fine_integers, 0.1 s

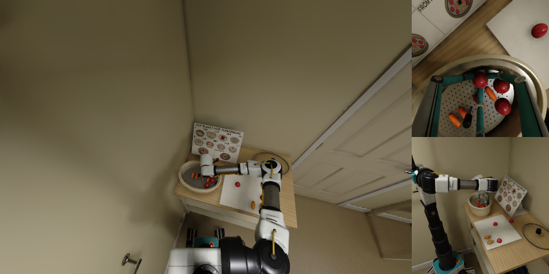R 534 -33 91, 14 -9 -99, -99 -11 -13, 34, tips 0 -24 199, 20 11 198, -21 11 198. Base. Camera 51 -6 1195, 61 0 -79, 0 -100 0
53419,-3266,9097,-23066,20743,-2541,3425,0,-2365,19859,2017,1082,19840,-2120,1131,19829,0,0,0

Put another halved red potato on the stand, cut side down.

53418,-3268,9069,-23060,20743,-2544,1924,0,-2165,19859,1818,982,19840,-1720,831,19729,-3,8,-2
